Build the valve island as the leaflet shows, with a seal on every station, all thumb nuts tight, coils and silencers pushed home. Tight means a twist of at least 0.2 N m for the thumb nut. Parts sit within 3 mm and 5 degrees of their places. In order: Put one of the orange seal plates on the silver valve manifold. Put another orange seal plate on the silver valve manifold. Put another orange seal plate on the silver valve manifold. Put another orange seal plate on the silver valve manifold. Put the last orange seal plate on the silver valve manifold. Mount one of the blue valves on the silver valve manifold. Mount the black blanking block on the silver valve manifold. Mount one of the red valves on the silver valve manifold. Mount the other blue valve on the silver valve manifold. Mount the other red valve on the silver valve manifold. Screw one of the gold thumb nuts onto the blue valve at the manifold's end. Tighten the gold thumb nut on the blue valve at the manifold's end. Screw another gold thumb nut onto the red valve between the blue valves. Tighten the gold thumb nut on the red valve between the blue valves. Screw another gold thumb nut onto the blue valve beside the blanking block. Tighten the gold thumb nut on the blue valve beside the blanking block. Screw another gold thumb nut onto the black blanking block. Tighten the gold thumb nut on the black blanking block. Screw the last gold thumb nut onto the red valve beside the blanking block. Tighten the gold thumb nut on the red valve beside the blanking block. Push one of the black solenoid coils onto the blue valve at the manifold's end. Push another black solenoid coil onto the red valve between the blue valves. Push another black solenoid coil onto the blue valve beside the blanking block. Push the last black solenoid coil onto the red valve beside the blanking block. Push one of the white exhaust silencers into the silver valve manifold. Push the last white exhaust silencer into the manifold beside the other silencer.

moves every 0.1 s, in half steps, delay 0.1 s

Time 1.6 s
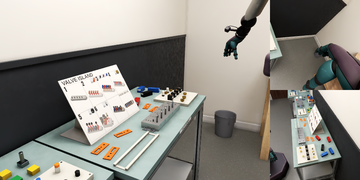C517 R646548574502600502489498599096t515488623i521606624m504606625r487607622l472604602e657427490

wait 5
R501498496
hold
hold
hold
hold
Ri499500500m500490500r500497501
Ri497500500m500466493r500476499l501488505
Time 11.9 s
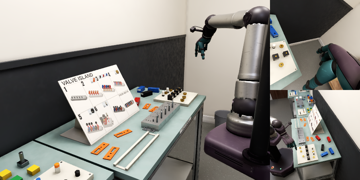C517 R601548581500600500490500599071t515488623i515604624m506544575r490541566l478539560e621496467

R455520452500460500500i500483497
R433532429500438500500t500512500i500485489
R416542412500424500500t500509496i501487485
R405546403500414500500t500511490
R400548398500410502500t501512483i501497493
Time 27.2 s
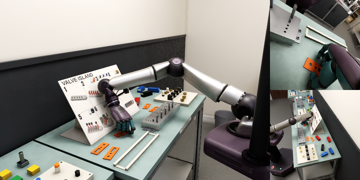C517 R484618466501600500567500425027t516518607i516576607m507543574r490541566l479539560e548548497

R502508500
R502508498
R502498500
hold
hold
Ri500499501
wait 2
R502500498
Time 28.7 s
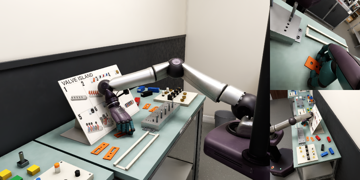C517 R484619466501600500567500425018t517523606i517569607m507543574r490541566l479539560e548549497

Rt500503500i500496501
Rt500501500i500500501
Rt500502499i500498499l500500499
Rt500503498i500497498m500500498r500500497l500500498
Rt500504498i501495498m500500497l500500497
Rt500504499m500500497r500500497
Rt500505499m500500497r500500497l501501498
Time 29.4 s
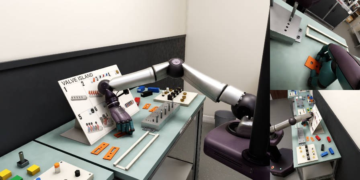C517 R484619466501600500567500425016t517524606i517567607m507543572r490540563l478539557e548549497

Rt500505498i501493498m500500497r500500497l501501498
hold
Rt500506497i501492497m500500497r500500497l500500498
hold
Rt500507497m500500497r500501497l500501498
hold
Rm500501497l500501498
hold
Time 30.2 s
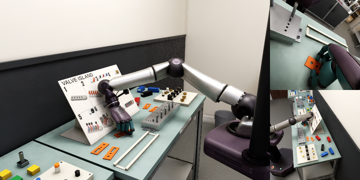C517 R484619466500600500567500425016t517524607i517567608m507543565r490541558l478541553e548549497

R502498498t501509497i502490496r500501499
R502494498i502489496m500501499l500501499
R504480499
R504458499t500509496r499501499
R511434506500504500500
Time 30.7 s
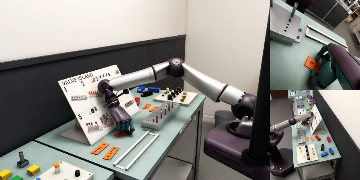C517 R484618466501600500567500425016t517524607i518567608m507545563r490542557l478542551e548548497

R521416517500512500500
R541408537500524500500
R564410558500538500500
R585424576500548500500
R599444587500556498500
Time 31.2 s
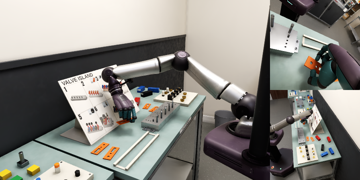C517 R491601472500600500556500417016t517524607i518567608m507545563r490543556l478542551e561536502

R606466593500560498500
R609482596500564498500
R609492598500564498500
R611496598500564498500
R611498598500564498500
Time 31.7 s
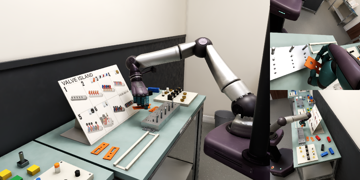C517 R509596489501600501522500402016t517525607i518567608m507545563r490543556l478542551e584525508

R611500598498564498500
R611500598498564498500
R609500598498562498500
R604498592500560498500
R595498585500554498500e585480472
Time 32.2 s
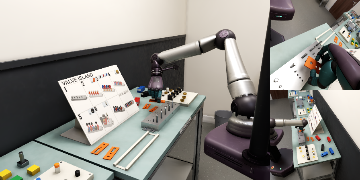C517 R530596508503600499478500402016t517525607i518567608m507545563r490543556l478542551e609517506

R578498567500544498500e566486479
R554500546500530498500
R532502525500518498500
R514508511
R505510503
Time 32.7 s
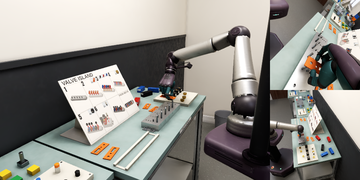C517 R545596521503600498451500413016t517525607i518567608m507545563r490543556l478542551e622514502

R502510500
hold
R502504498
hold
hold
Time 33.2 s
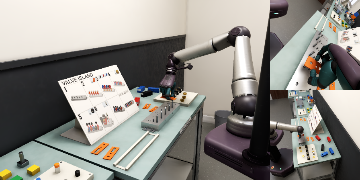C517 R545598522504600498450500413016t517525607i518567608m507545563r490543556l478542551e622515502

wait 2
R500498500500500502500
R500500500
R500502500500498502500
R500504498500496502500
R498504498500494502500
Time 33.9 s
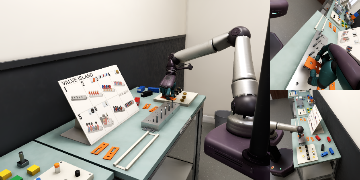C517 R545598522503600498450500413016t517525607i518567608m507545563r490543556l478542551e622515503

R498504498
hold
hold
R502502500
R502504500
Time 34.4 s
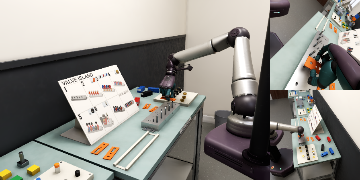C517 R545599522502600498452499412016t517525607i518567608m507545563r490543556l478542551e622516504

R502510500
R500510498
R500510498
hold
hold
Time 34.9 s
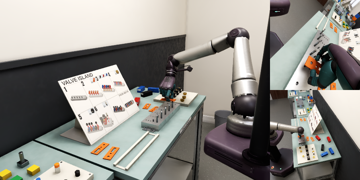C517 R545600522502600498452499412016t517525607i518567608m507545563r490543556l478542551e622516504

hold
hold
R500500498
R501500496
R501504496
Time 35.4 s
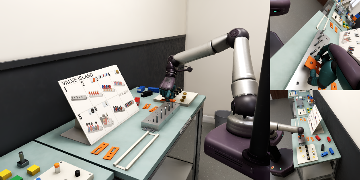C517 R545601522502600498452499412016t517525607i518567608m507545563r490543556l478542551e622516504

R501508496
R502510498
R502512498
R502514498
R500514498
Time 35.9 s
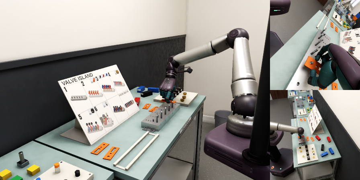C517 R545602522502600498452499412016t517525607i518567608m507545563r490543556l478542551e622517505

R500514498
R500514498
R502514498
R502514500
R500514500
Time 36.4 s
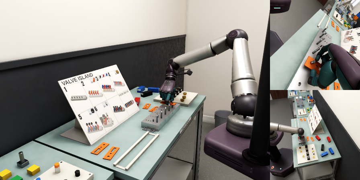C517 R545605522502600498453499412016t517525607i518567608m507545563r490543556l478542551e621518506

R500516500
R500516498
R500514498
R500512498
hold
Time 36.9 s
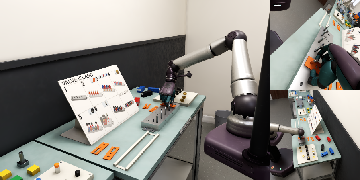C517 R545609522502600498452499412016t517525607i518567608m507545563r490543556l478542551e621519508

hold
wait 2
Rt500505498i501494498
Rt500501500i500499500
R500498498t500498500i500502500
Rt499495500i499505500
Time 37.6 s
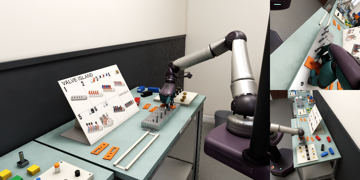C517 R545610522502600498452499412016t517524607i518567608m507545563r490543556l478542551e621520508

hold
R502498498t500498500
Ri500501500
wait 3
R500496498
R500492498
R500480498
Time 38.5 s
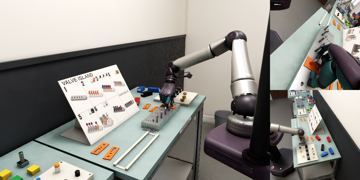C517 R545609522502600498452499412023t517521607i517572608m507545563r490543556l478542551e621519508

R502462498
R502448498i500501500m500500501
R500442498m500499505r500498503l500500503
R492450488500504500500t500501499i500500499m500498507r500498507l501498505
R481466474500510500500m500498508r500499505l501497506
